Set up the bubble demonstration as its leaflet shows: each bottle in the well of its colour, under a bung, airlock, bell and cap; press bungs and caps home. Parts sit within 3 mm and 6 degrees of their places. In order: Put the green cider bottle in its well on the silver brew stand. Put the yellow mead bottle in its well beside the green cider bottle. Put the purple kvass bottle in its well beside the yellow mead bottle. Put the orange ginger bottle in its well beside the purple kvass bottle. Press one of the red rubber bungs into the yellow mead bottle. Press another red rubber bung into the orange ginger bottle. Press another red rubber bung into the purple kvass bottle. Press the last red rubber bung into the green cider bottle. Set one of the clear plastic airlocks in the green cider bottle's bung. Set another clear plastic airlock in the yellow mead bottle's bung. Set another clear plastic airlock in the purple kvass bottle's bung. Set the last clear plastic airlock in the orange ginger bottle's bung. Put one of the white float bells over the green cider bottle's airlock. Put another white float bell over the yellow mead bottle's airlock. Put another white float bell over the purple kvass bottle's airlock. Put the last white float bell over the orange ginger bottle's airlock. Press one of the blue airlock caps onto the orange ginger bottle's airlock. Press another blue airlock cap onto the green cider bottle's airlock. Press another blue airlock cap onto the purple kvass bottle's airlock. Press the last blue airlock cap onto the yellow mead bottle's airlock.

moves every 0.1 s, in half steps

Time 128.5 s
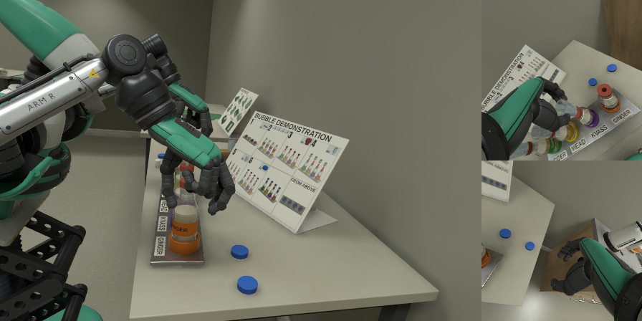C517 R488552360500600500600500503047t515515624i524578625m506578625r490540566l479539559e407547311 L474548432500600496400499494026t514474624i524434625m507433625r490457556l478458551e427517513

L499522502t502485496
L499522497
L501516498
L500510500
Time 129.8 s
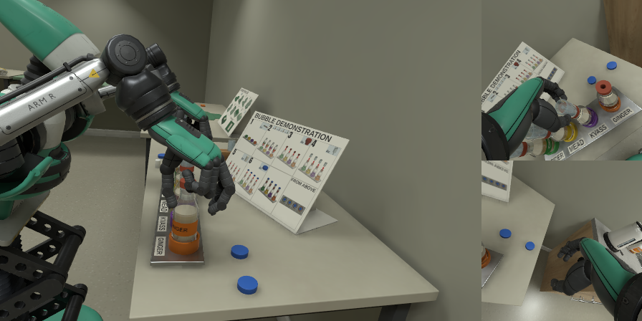C517 R488552360500600500600500503047t515515624i524578625m506578625r490540566l479539559e407547311 L474553432500600496400499494030t515476624i524431625m506431625r490457556l478458551e428519514

Lt500502500i500498500m500498500
L500494500t500505500i500494500m500494500r500501501l500501501
L499468502t500507500i500492500m500492500r500501502
L501442509r500500505l500501504e487476500
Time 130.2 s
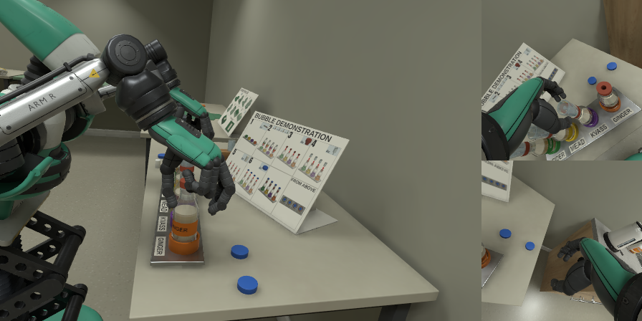C517 R488552360500600500600500503047t515515624i524578625m506578625r490540566l479539559e407547311 L474549432500600496400499494043t515482624i523424625m506424625r490458557l478459552e428519514

L508434539m500497501r500501504e478476520
L511446576500498500500r500501507l501501506
L515472603500496500500
L515498613r500501504l501501504
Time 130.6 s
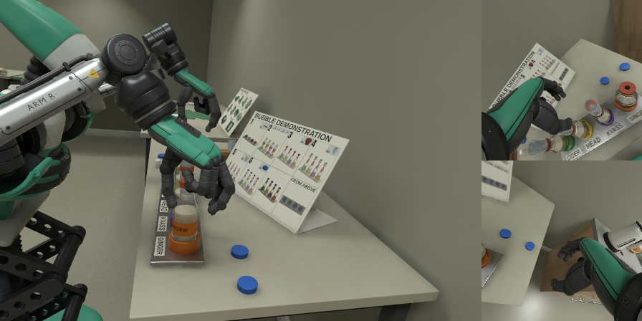C517 R488552360500600501600500503047t515515624i524578625m506578625r490540566l479539559e407547311 L477540448500600496400499492047t515484624i523423625m506422626r490459565l479461558e423517522

L517514614502496501500
L517520610502496501500r500500501e458526570
L517522608502496501500
L517520610
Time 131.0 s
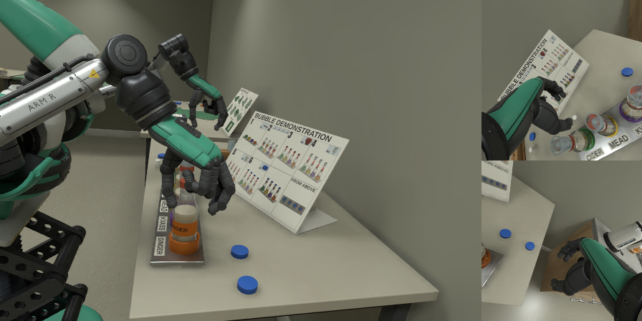C517 R488552360500600501600500503047t515515624i524578625m506578625r490540566l479539559e407547311 L481544471500600497400499490047t515484624i523423625m506422626r490460566l479461560e415523537

L516522612502496501500
L514522611
L515524609501496498500e450528546
L513524608501496498500e448524541
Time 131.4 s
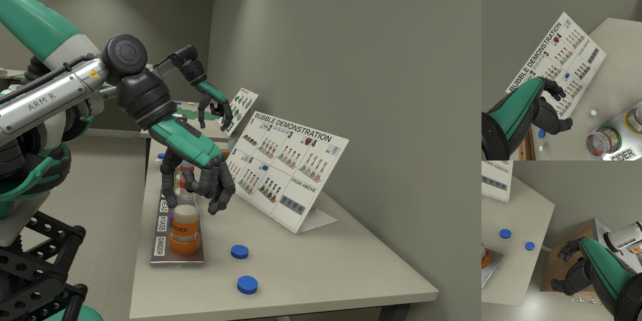C517 R488552360500600501600500503047t515515624i524578625m506578625r490540566l479539559e407547311 L484549493500600497401500488047t515484624i523423625m506422626r490460566l479461560e405530548

L512524610502496501500
L513524613502496501500
L516526612
L519528610501496498500
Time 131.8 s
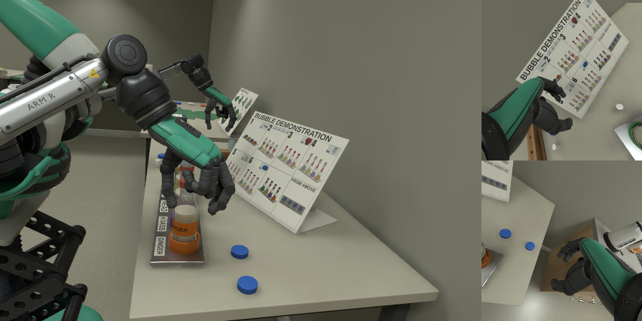C517 R488552360500600500600500503047t515515624i524578625m506578625r490540566l479539559e407547311 L488554516500600498401499485047t515484624i523423625m506422626r490460566l479461560e396536555

L517526610
L515524609502496501500e475512512
L515520609502496501500e478508509
L514520611503496499500e485510507
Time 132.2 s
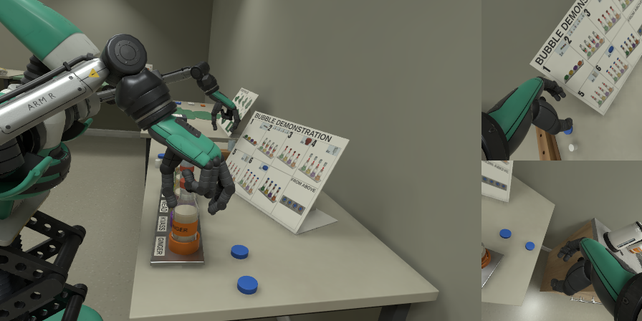C517 R488552360500600500600500503047t515515624i524578625m506578625r490540566l479539559e407547311 L491559539499600499401499483047t515484624i523423625m506422626r490460566l479461560e391539558

L513520613501496498500e487512506
L513522613500496500500e495508502
L516520612503496499500
L517522610503496499500
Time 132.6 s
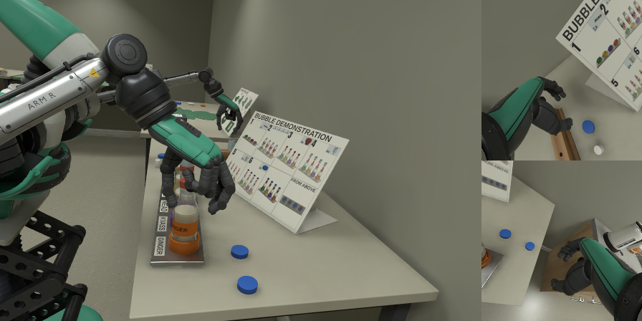C517 R488552360500600500600500503047t515515624i524578625m506578625r490540566l479539559e407547311 L495564562500600499402500480047t515484624i523423625m506422626r490460566l479461560e390541558

L517524610503496499500
L517526610502496501500
L514532605502496501500
L512536598
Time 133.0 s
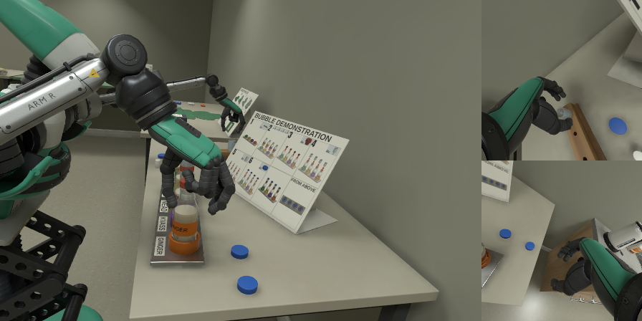C517 R488552360500600500600500503047t515515624i524578625m506578625r490540566l479539559e407547311 L498570584499600499402499478047t515484624i523423625m506422626r490460566l479461560e396542556

L511542578503498499500
L508544556
L505532529503498499500
L503514510
